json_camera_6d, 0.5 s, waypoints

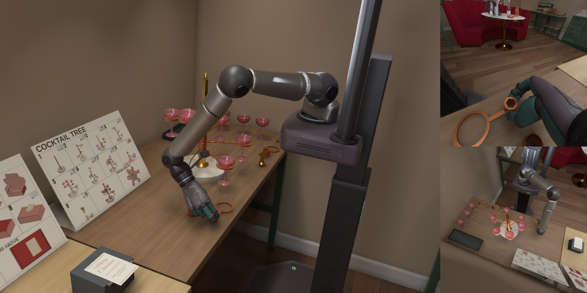R -24 231 1313, 42 75 51, 33 40 -86, 23, tips 14 26 124, 24 63 126, 6 65 124, -10 41 57, -22 41 52. Base. Camera 775, 6 -91 -41
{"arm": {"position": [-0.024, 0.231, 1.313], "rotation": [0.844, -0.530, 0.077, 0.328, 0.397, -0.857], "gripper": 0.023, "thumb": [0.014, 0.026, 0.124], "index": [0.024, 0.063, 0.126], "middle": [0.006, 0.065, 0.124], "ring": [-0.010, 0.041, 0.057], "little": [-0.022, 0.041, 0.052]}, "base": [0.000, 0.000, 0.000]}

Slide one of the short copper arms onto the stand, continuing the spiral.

{"arm": {"position": [-0.018, 0.172, 1.284], "rotation": [0.843, -0.531, 0.079, 0.330, 0.397, -0.856], "gripper": 0.008, "thumb": [0.019, 0.057, 0.113], "index": [0.021, 0.043, 0.118], "middle": [0.006, 0.053, 0.119], "ring": [-0.011, 0.042, 0.057], "little": [-0.022, 0.042, 0.051]}, "base": [0.000, 0.000, 0.000]}
